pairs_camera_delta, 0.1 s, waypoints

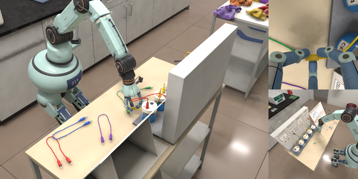R -5 90 1425, 14 83 54, 39 46 -80, 18, tips 0 -16 144, 15 8 145, -15 8 145. Base. Camera 984, 2 -79 -61

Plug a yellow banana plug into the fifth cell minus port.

position x=-2 y=-2 z=+1 rotation rx=-1.0 ry=+21.2 rz=+10.6 grip=-2 thumb thumb_x=+0 thumb_y=+0 thumb_z=+0 index index_x=-1 index_y=+0 index_z=+0 middle middle_x=+2 middle_y=-1 middle_z=-1 | base forward=+0 left=+0 turn_left=+0.0
